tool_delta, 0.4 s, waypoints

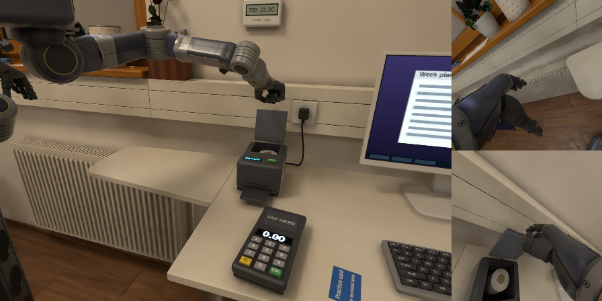R 145 195 850, 19 96 20, 58 -28 76, 0, tips 33 80 95, 29 111 121, 5 40 65, -10 37 61, -22 37 57. L -677 171 850, 5 100 5, 1 5 -100, 96, tips 15 12 123, 21 -106 124, 4 -106 125, -13 -107 122, -28 -104 102. Camera 433, 0 37 93, 100 -1 0

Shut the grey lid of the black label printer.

R506511517t500498500i500499501m500501499r501500498l500500498 L500500500500500500500
